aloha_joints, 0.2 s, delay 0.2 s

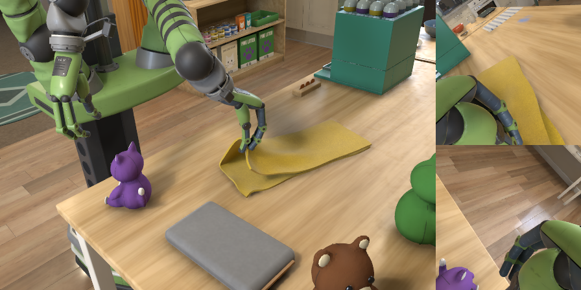R joints -15 12 -18 112 -46 53 87, 545 -354 218, -12 23 -97, 43 -87 -26, 43, tips 15 12 146, 23 69 144, 7 70 144. L joints -46 79 -38 45 -15 81 110, 729 -68 102, 3 -1 -100, -23 -97 0, 6, tips 15 -26 147, 23 -47 144, 6 -49 143. Torso joints 438. Camera 1297 -665 613, -64 56 -53, 69 72 -6
[-0.800, 1.381, -0.663, 0.783, -0.268, 1.422, 1.925, 0.05, 0.015, -0.026, 0.147, 0.023, -0.047, 0.144, 0.006, -0.049, 0.143, -0.256, 0.206, -0.315, 1.953, -0.804, 0.927, 1.514, 0.36, 0.015, 0.012, 0.146, 0.023, 0.069, 0.144, 0.007, 0.070, 0.144, 0.438]

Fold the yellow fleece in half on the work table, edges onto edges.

[-0.800, 1.382, -0.663, 0.781, -0.268, 1.423, 1.925, 0.04, 0.015, -0.027, 0.147, 0.023, -0.045, 0.143, 0.006, -0.049, 0.144, -0.256, 0.206, -0.315, 1.953, -0.804, 0.927, 1.514, 0.37, 0.015, 0.012, 0.146, 0.023, 0.070, 0.144, 0.007, 0.070, 0.144, 0.438]
